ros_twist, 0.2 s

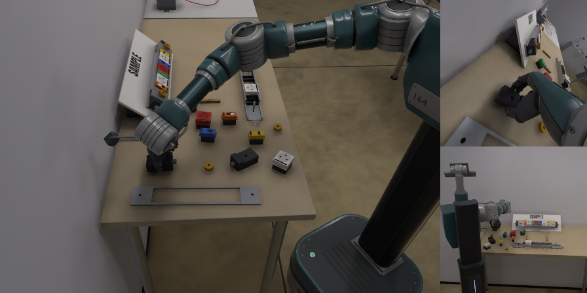R 594 -359 29, 0 0 -100, -41 -91 0, 34, tips 15 23 124, 23 72 125, 6 72 125, -10 40 61, -21 40 55. Base. Camera 790 294 744, -36 -61 -70, -87 49 2

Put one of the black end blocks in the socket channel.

twist: {linear: {x: -0.006, y: -0.002, z: 0.110}, angular: {x: 0.00, y: 0.01, z: -0.04}}
gripper: {position: 0.019}
thumb: {thumb_x: 0.000, thumb_y: 0.000, thumb_z: 0.000}
index: {index_x: 0.000, index_y: 0.000, index_z: 0.000}
middle: {middle_x: 0.000, middle_y: 0.000, middle_z: 0.000}
ring: {ring_x: 0.000, ring_y: 0.000, ring_z: -0.009}
little: {little_x: -0.002, little_y: -0.001, little_z: -0.008}
cmd_vel: {linear: {x: 0.000, y: 0.000}, angular: {z: 0.00}}
